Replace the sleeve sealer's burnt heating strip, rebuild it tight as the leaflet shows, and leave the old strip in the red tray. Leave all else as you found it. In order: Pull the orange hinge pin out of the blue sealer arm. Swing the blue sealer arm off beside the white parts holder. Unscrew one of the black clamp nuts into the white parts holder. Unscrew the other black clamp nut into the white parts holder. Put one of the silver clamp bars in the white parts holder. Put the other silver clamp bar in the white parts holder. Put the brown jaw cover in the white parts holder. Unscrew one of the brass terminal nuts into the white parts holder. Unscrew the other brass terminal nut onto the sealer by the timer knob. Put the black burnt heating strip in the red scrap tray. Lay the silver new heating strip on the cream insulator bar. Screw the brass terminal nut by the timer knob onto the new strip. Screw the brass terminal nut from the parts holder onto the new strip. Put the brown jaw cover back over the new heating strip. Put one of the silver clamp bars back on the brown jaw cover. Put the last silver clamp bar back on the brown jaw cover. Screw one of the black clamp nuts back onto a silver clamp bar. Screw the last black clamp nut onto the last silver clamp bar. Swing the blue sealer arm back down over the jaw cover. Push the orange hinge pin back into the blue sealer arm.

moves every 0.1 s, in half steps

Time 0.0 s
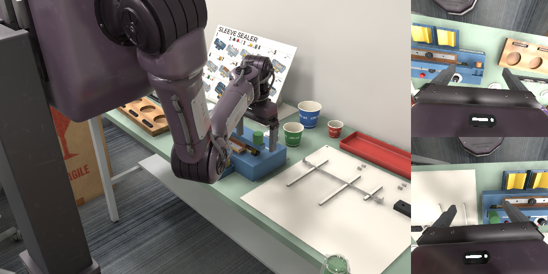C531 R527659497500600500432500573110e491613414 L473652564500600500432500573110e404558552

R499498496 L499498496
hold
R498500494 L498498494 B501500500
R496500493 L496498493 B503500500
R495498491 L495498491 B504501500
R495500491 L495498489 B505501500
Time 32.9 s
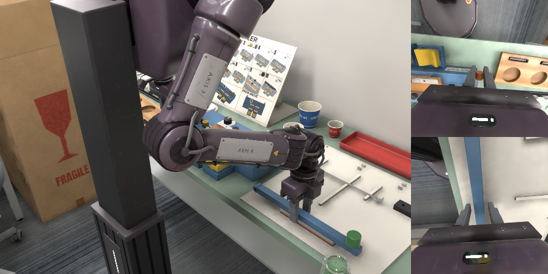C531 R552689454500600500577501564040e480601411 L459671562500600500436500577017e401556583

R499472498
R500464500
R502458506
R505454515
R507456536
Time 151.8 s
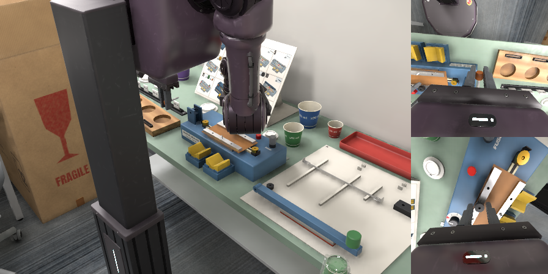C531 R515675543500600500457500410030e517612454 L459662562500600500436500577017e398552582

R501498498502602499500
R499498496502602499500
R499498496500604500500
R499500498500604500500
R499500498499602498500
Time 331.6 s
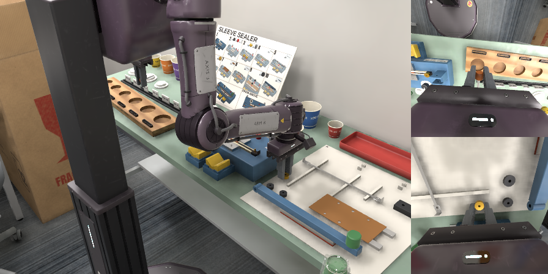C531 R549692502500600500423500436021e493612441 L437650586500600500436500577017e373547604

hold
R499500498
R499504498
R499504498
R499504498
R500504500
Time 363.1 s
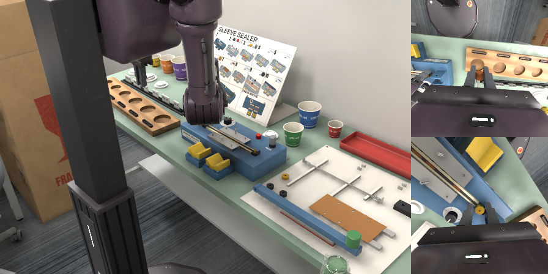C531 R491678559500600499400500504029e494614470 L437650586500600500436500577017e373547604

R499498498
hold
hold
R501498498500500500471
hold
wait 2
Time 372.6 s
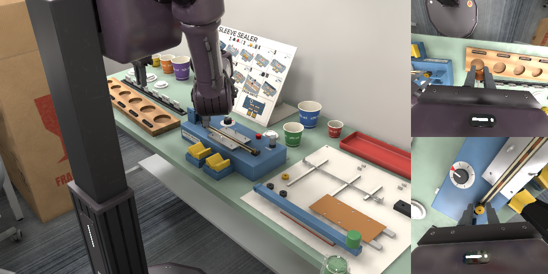C531 R492678561500600500487500401029e499612477 L437650586500600500436500577017e373547604

R501500496500524500500
R501500496500550500500
R498500494502570499500
R498498492502586499500
R498498492500592500500
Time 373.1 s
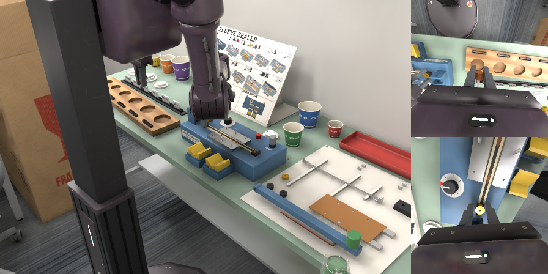C531 R492678560500600500441500420029e497613473 L437650586500600500436500577017e373547604

R496500495500594500500
R495500497502592499500
R496500495500590500500
R496498495500576500500
R497498497500558500500
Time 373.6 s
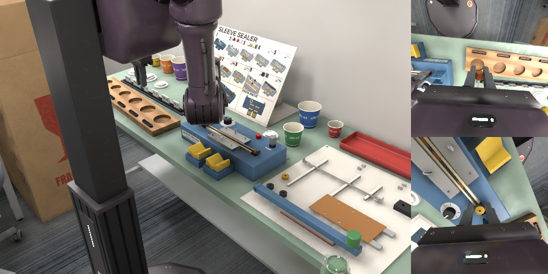C531 R491678560500600500400500491029e494614470 L437650586500600500436500577017e373547604

R499500496500532500500
hold
hold
hold
R499498498502500499471
hold
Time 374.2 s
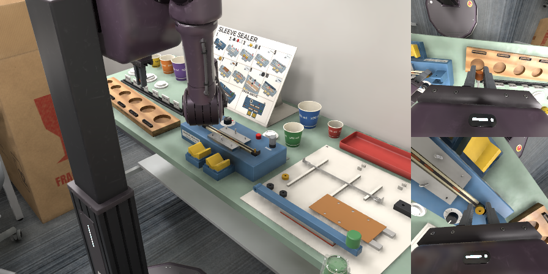C531 R491678559500600500400500506029e493614469 L437650586500600500436500577017e373547604

hold
hold
hold
hold
hold
hold
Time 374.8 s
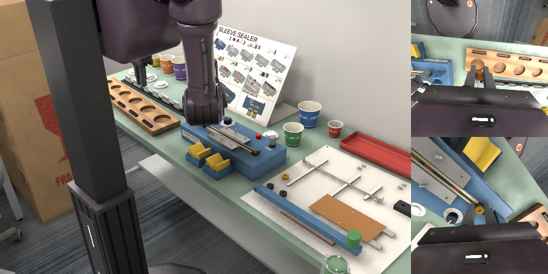C531 R491678559500600500400500506021e493614469 L437650586500600500436500577017e373547604

R501498498500480500500
R503498497500460500500
R503498497500442500500
R503498497500430500500
R504498499500426500500
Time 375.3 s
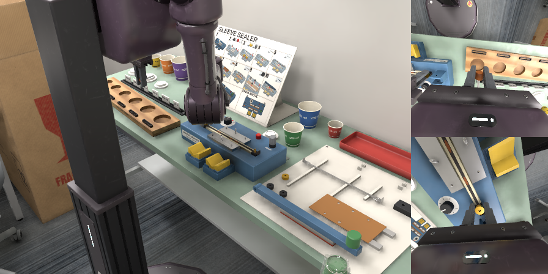C531 R491678560500600500409500458021e494614470 L437650586500600500436500577017e373547604

R504498499500426500500
R502498499499426498500
R502498499499424498500
R502498499500424500500
R502498501500428500500
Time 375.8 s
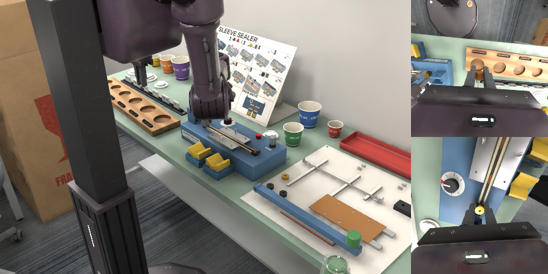C531 R492678560500600500459500409021e497613474 L437650586500600500436500577017e373547604

R502498499500438500500
R502498499500452500500
R501498498500474500500
hold
hold
R501498498500500500514
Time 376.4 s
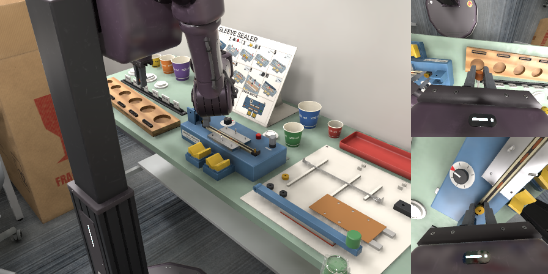C531 R492678561500600500488500401021e499612477 L436650586500600500436500577017e373547604

R501498498500500500508
hold
hold
hold
hold
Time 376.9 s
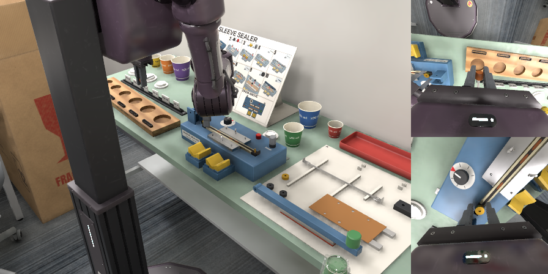C531 R492678561500600500488500401029e499612477 L437650586500600500436500577017e373547604

hold
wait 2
R499500496500524500500
R499500496500550500500
R498498494502572499500
R498498492502586499500
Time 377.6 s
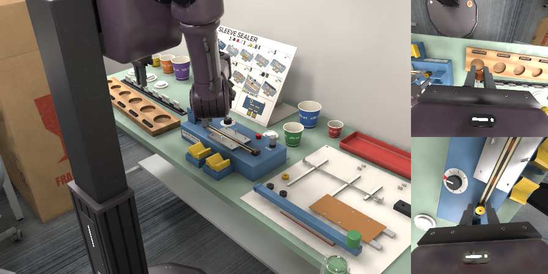C531 R492678561500600500455500411029e497613474 L437650586500600500436500577017e373547604

R497498490500592500500
R498498492500592500500
R497500497500592500500
R497500497500590500500
R495498497502576499500
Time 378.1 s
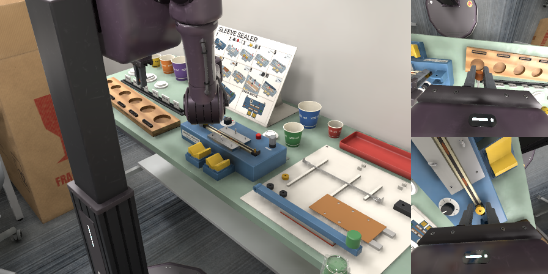C531 R491678560500600500402500478029e494614470 L437650586500600500436500577017e373547604

R497498497501558498500
R497500497499532498500
R499500498500510500500
hold
R499498498
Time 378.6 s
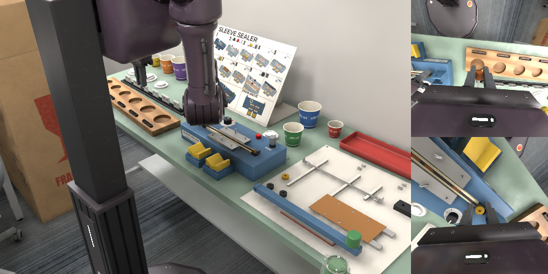C531 R491678559501600500400501506029e493614469 L437650586500600500436500577017e373547604

hold
hold
hold
hold
hold
R499498498500500500471
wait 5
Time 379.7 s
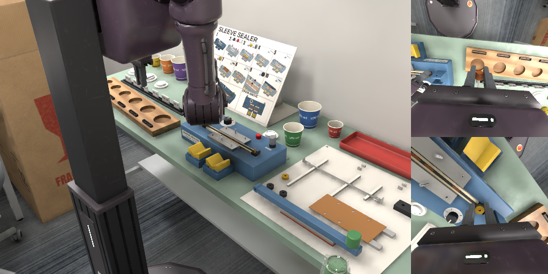C531 R491678560501600500400501506021e493614470 L437650586500600500436500577017e373547604

hold
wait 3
R499498496500480500500
R499498496500460500500
R501498498500442500500
R501498498500430500500
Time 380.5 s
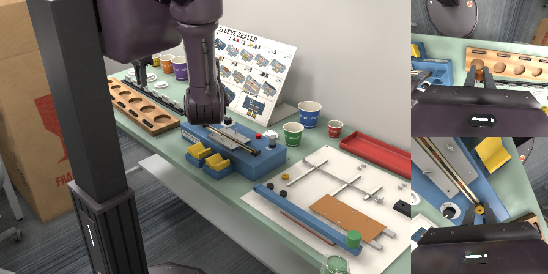C531 R491678560501600500402501479021e494614470 L437650586500600500436500577017e373547604

R501498498500426500500
R501498498500426500500
R500498500500424500500
R500498500500424500500
R500498500500426500500
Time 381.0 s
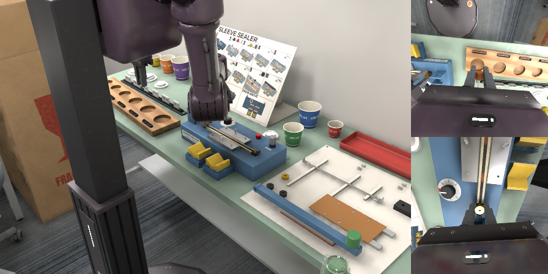C531 R492678560501600500441501419021e497613473 L437650586500600500436500577017e373547604

R500498500500428500500
R500498500500438500500
R500498500500454500500e513494523
R499498498500474500500
hold
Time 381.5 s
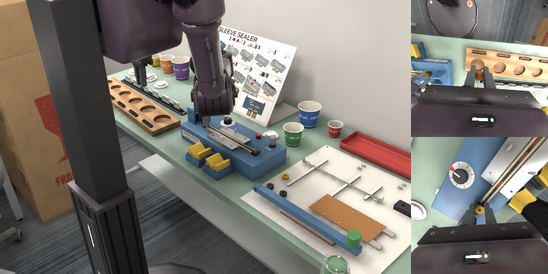C531 R492678561501600500487500401021e500612477 L437650586500600500436500577017e373547604

hold
R499498498500502500515
R499498498500502500508
hold
hold
hold
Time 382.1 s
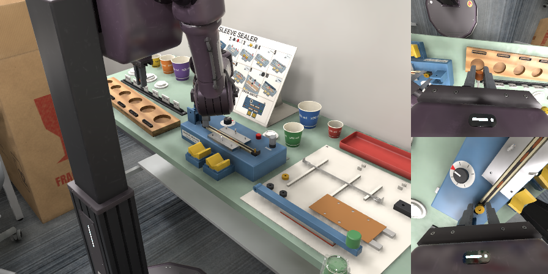C531 R492677561501600500488500401029e500612477 L437650586500600500436500577017e373547604

hold
hold
hold
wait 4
R501500496500524500500
R500500494500550500500
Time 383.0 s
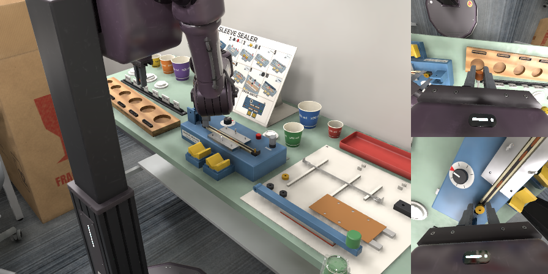C531 R492678561500600500480500402029e499612477 L437650586500600500436500577017e373547604

R500498494500570500500
R498498494500586500500
R498500494502592499500
R498500492502592499500
R496498495500592500500
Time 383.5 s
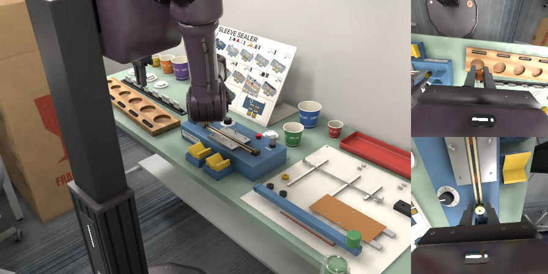C531 R492678560500600500416500446029e495614471 L436650586500600500436500577017e373547604

R495498497500590500500
R495498497502578499500
R499500496500558500500
R499500498500532500500
hold
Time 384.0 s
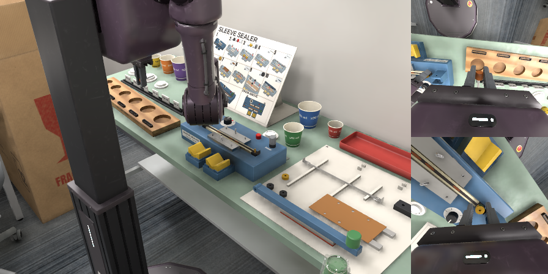C531 R491678560500600500400500506029e493614470 L437650586500600500436500577017e373547604

hold
hold
R501498496500500500471
hold
hold
hold
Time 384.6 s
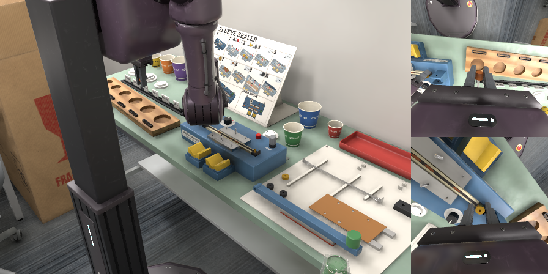C531 R491678559500600500400500506021e493614469 L437650586500600500436500577017e373547604

hold
hold
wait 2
R502500499500480500500
R502500499500458500500
R504500499502442499500
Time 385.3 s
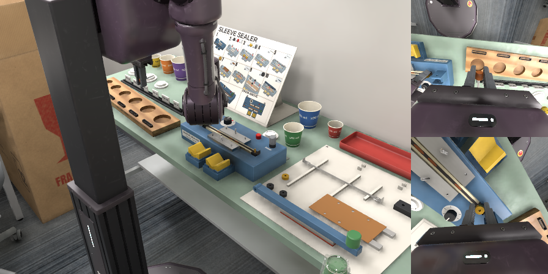C531 R491678559500600500400500491021e494614470 L436650586500600500436500577017e373547604

R504500499502430499500
R504500499500426500500
R502500499499424498500
R502498499499422498500
R502498501500424500500
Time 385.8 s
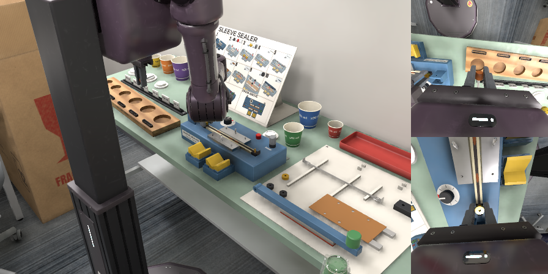C531 R492678560500600500424500434021e496613473 L437650586500600500436500577017e373547604

R502498501500424500500
R500498500502426499500
R500498500502438499500
R500498500500452500500
R500498500500474500500
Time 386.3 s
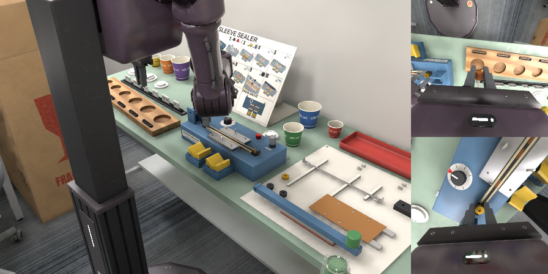C531 R492678561501600500484500401021e499612477 L437650586500600500436500577017e373547604

R499498498500492500500
hold
hold
R499498498500500500514
R499498498500500500508
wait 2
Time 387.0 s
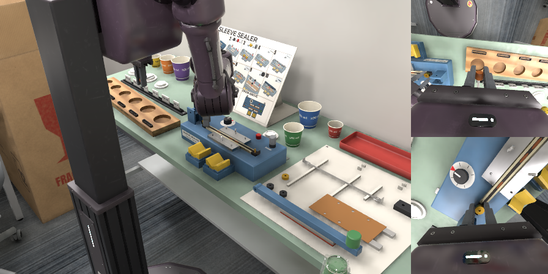C531 R492678561501600500488500401021e500612477 L437650586500600500436500577017e373547604

hold
hold
R501500496
hold
hold
hold
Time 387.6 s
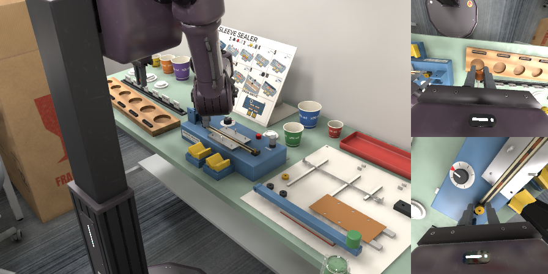C531 R492678561501600500488500401029e500612477 L437650586500600500436500577017e373547604

R501498498500524500500
R501498496500550500500
R498498494502572499500
R498500492502586499500
R498500492500592500500
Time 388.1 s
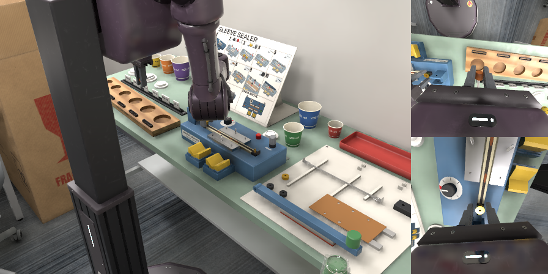C531 R492678560500600500433500425029e497613473 L437650586500600500436500577017e373547604

R496500493500592500500
R495498497502592499500
R497500497502590499500
R497500497500576500500
R497500497500558500500
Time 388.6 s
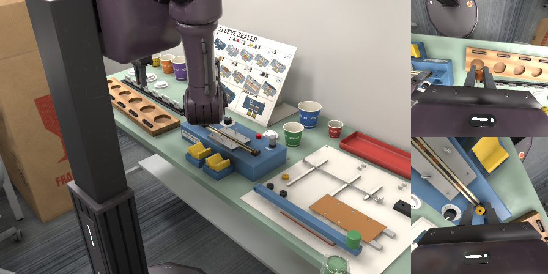C531 R491678560500600500400500496029e494614470 L437650586500600500436500577017e373547604

R498498499500532500500
hold
hold
hold
R501498496502500499471
hold
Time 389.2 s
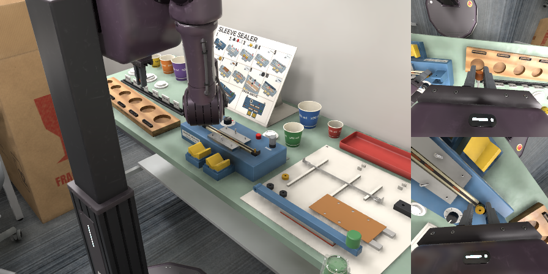C531 R491678560500600500400500506029e493614469 L437650586500600500436500577017e373547604

R499500496500500500500
R499498498
hold
hold
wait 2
R502498499500480500500
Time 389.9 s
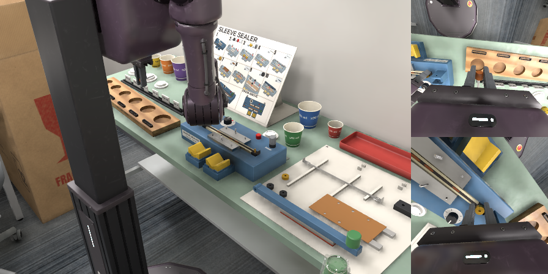C531 R491678559500600500400500506021e493614469 L437650586500600500436500577017e373547604

R502498499500460500500
R504498499500442500500
R504498499500430500500
R504498501500426500500
R502498501500424500500
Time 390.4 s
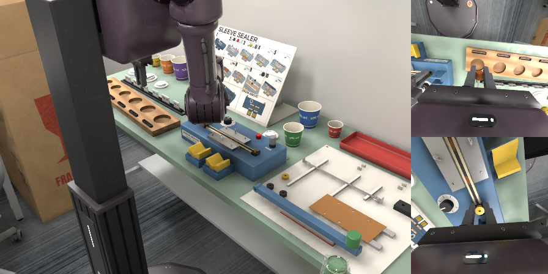C531 R491678560500600499412500453021e495614471 L437650586500600500436500577017e373547604

R502498501502422499500
R502498501502422499500
R502498501500424500500
R501498502500426500500
R501496502500436500500
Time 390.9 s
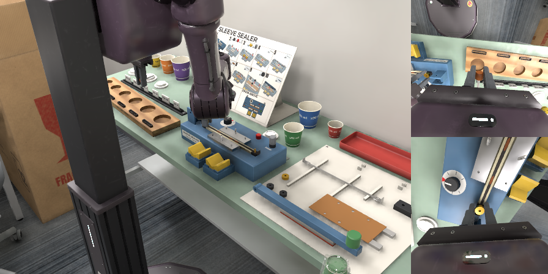C531 R492678560500600500465500406021e498613475 L437650586500600500436500577017e373547604

R501496502500450500500
R500496500500472500500
hold
hold
R499496498502500499515
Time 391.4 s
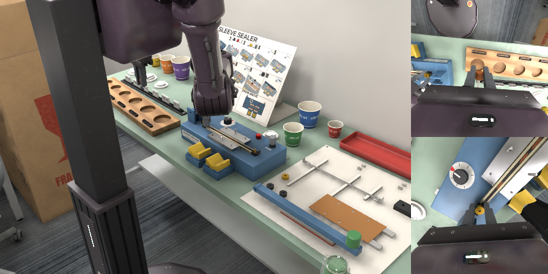C531 R492678561500600500487500401021e499612477 L437650586500600500436500577017e373547604

R499496498502500499508
hold
hold
hold
hold
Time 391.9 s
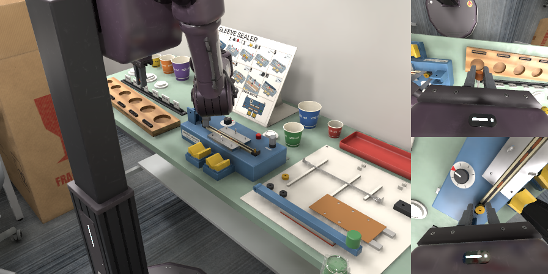C531 R492677561501600500487501401029e500612477 L437650586500600500436500577017e373547604

hold
hold
hold
R499500496500522500500
R499498496500550500500
R498498494500572500500
